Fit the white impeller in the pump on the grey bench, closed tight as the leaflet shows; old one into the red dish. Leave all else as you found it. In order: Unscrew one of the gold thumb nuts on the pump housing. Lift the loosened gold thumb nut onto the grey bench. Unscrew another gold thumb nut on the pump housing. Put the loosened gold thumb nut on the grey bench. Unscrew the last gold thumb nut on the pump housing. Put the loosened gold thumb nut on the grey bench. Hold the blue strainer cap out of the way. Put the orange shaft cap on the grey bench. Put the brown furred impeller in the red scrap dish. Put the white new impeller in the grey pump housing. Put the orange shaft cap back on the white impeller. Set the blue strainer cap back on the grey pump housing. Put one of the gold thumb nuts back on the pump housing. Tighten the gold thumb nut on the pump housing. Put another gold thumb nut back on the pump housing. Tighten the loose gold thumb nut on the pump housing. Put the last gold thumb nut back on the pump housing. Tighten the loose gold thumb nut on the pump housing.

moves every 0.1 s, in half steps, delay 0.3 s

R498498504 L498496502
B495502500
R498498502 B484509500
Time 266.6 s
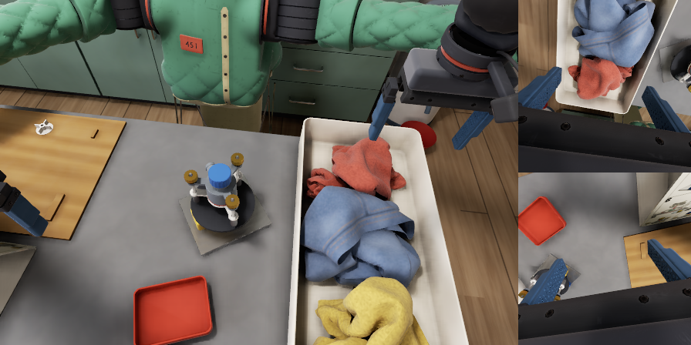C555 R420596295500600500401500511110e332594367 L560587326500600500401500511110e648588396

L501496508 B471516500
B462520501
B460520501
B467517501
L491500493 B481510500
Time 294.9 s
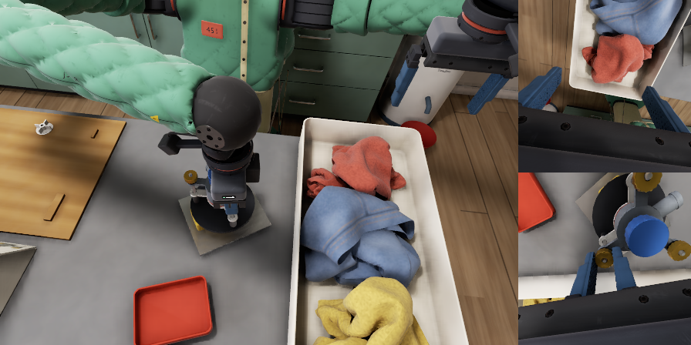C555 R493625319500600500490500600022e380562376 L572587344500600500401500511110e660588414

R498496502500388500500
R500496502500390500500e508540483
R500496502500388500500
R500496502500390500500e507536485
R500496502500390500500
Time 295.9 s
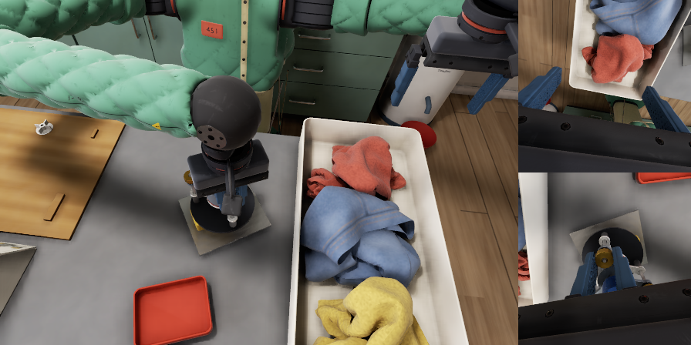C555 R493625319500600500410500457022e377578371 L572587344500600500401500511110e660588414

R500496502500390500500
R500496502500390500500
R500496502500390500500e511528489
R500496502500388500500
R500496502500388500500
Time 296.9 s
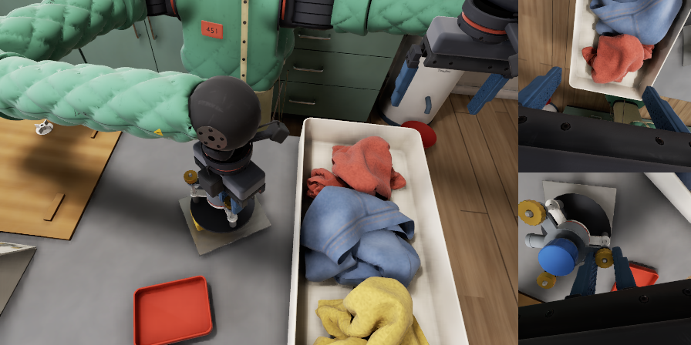C555 R493625319500600500576500435022e378591367 L572587344500600500401500511110e660588414

R500496504500390500500
R500494502500410500500e513512493
R500490502500456500500e508490499
R498486504e506484501
Re506494499
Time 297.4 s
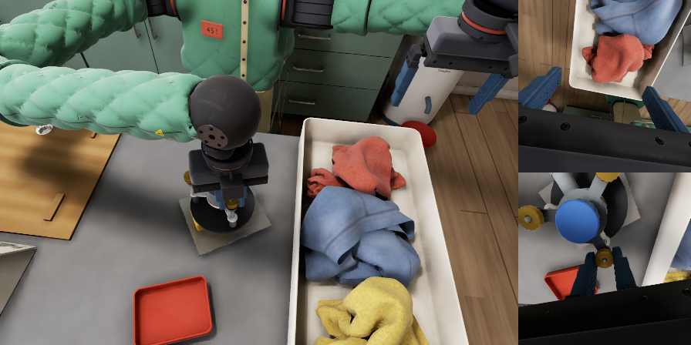C555 R493624319500600500596500528022e379596366 L573587344500600500401500511110e660588414

R498496502
hold
hold
R498488502
R498478504
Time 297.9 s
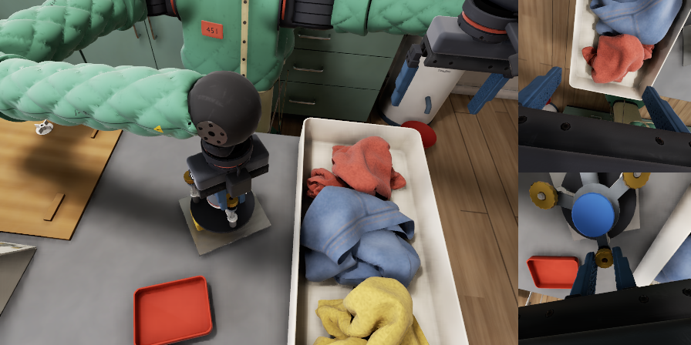C555 R493623319500600500589500546022e378592367 L573587344500600500401500511110e660588414

R500468504
R498462504500502500500e512482499
R489456511500520500500e499450512
R478456526500542500500e480436524
R453466552500562500500e453456532
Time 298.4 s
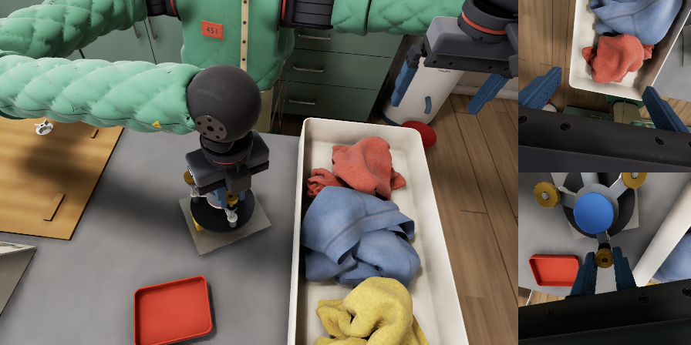C555 R493620319500600500589500546022e379591367 L572587344500600500401500511110e660588414

R431482578500576500500e428476540
R415494591500582498500e411484550
R411498596500586498500e406486558
R411502596502588500500e410490560
R413512597502590500500e412492564
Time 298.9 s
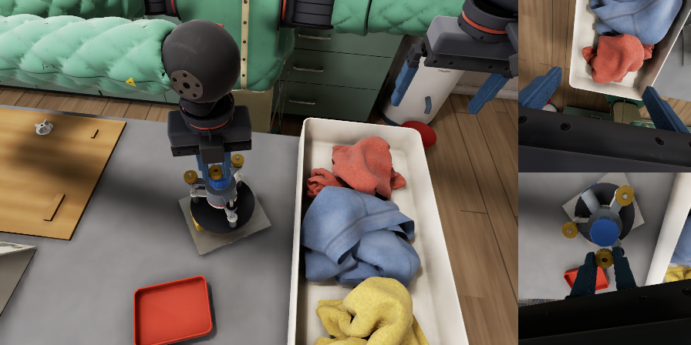C555 R485612328500600499600500507022e368579374 L573587344500600500401500511110e660588414

R420534589502588500500e420500561
R426556582502588500500e422512559
R431574576502588500500e429520556
R433584574502588500500e433528554
R433586572502588500500e435548548
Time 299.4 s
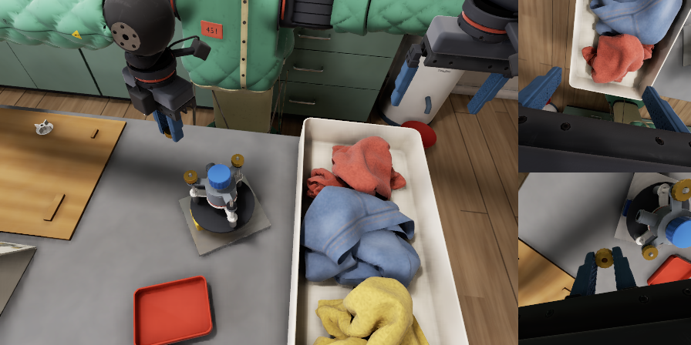C555 R462615352500600499576499435022e343575392 L573587344500600500401500511110e660588415

R435588570500586500500
R446582559500580500500
R460578547500572500500
R475568528500554500500
R489556513500532500500
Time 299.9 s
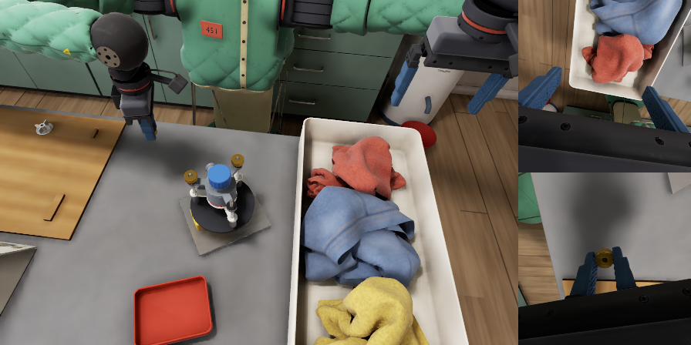C555 R445637370500600500507500400022e324583407 L572587344500600500401500511110e660588414

R498542504500516500500e501520492
R500528502e503512492
R500518502
R498510502
R498504502
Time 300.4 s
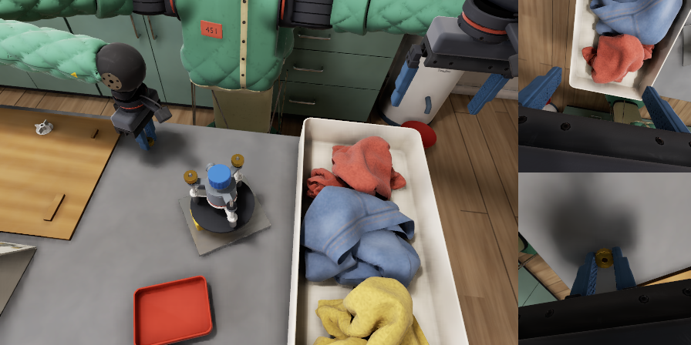C555 R439654376499600500467500406022e319590411 L573587344500600500401500511110e660588415

hold
hold
R500498502500500500514
R500498502500500500512
hold
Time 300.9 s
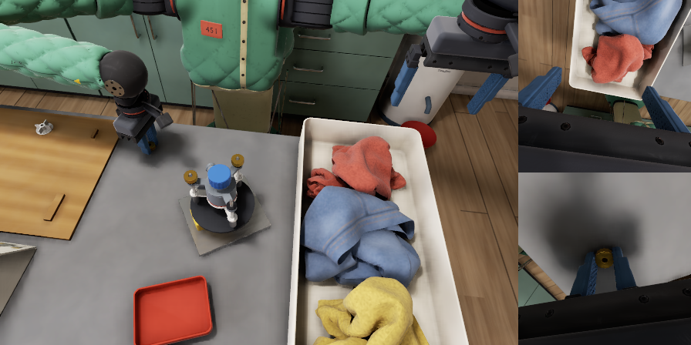C555 R439657376499600500466499406022e319591411 L572587344500600500401500511110e660588414

hold
R498494502
R498488502
R498478502
R500472502
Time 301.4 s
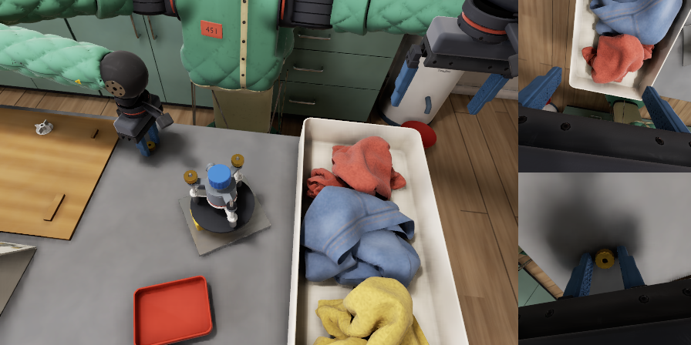C555 R439657376499600500466500406034e319591410 L572587344500600500401500511110e660588414

R502462500500512500505
R506452497500536500500
R523438488500564498500e526456484
R545424474500590498500e545438468
R562416463500606500497e562426455
